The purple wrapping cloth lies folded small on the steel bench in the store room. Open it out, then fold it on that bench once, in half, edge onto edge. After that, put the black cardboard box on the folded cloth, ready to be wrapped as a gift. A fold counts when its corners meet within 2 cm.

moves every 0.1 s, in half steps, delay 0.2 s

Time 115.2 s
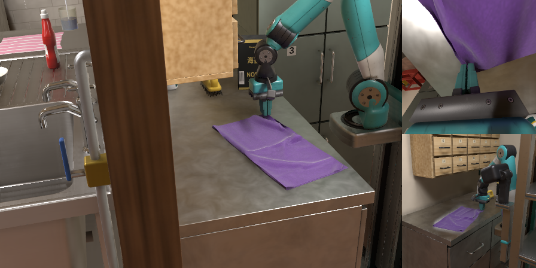C527 R541669611500600500403500476002e596565604

hold
hold
hold
R491488502500490500500
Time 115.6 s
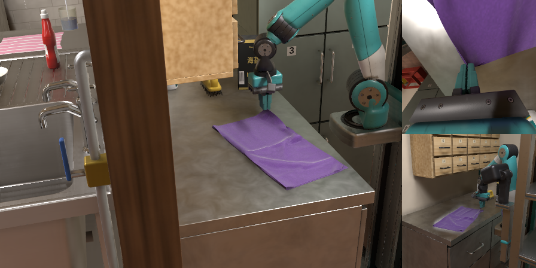C527 R541667612500600500403500475002e598565603

R483478504500482500500
R484486509498482501500
R492504509500484500500
R499522508500486500500
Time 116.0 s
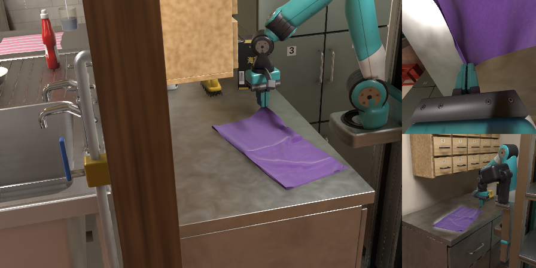C527 R538664613500600499406500465002e598565604

R505534506500490500500
R508536506500494500500
R510532505500496500500
R505520503
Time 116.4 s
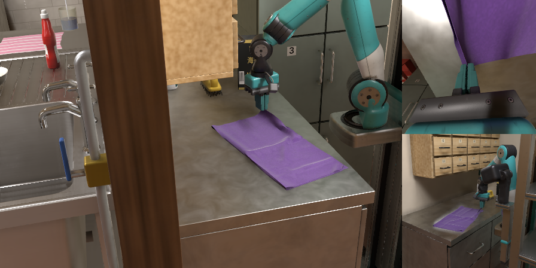C527 R539671614500600500409500459002e594566605

hold
hold
hold
R506500500500500500510
R511500504500500500520
